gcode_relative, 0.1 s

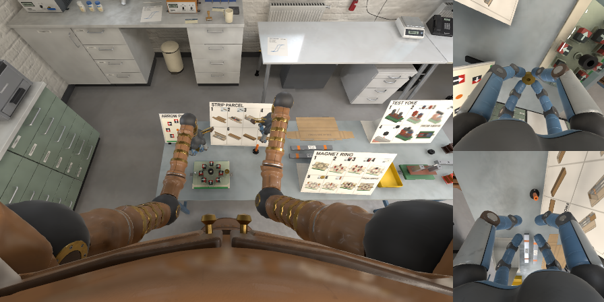R 627 -237 236, 0 1 -100, 71 -71 0, 46, tips 0 -32 179, 32 0 179, 0 33 179, -32 0 179. L 618 180 111, 0 0 -100, -35 -94 0, 25, tips 0 23 179, 22 0 179, 0 -22 179, -22 0 179. Base. Head 0 63. Camera 101 0 1105, 45 0 -89, 0 -100 0

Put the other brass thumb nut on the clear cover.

T2 G91 G1 X-7.3 Y0.9 Z-0.3 A0.0 B0.2 C4.3 S10.0
